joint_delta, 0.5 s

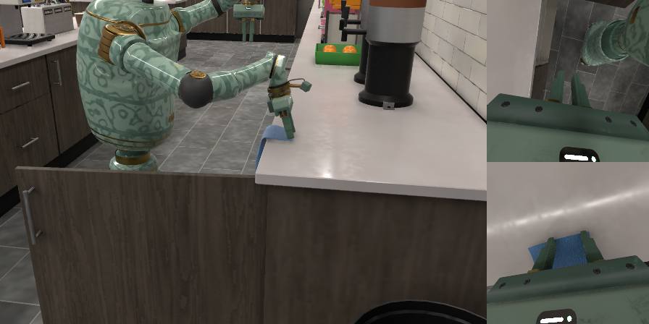R joints 81 33 -74 94 93 -105 91, 585 -158 887, 29 1 -96, -1 -100 -1, 46. L joints 122 69 -82 121 160 -116 7, 386 256 1107, 1 -29 -96, -100 0 -1, 14. Torso joints 269. Camera 659 -1584 1366, -14 91 -38, 99 16 1

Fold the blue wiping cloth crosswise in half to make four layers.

R515412529276472550341501 L500499500498500500499500
